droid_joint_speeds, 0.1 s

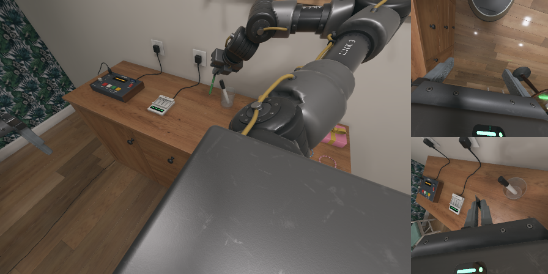R joints 59 117 -63 125 -52 -20 -19, 339 -676 241, 55 -37 -75, -78 -55 -31, 8. L joints 147 -11 -132 96 -28 51 -155, 456 -34 341, 0 0 -100, 0 100 0, 110. Torso joints 721. Camera 84 -68 612, 28 -56 -78, -89 -45 0

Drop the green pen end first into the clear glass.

[0.23, 0.25, -0.46, -0.16, 0.59, 0.05, -1.20, 1.00, 0.00, 0.00, 0.00, 0.00, 0.00, 0.00, 0.00, 0.00, 0.000]
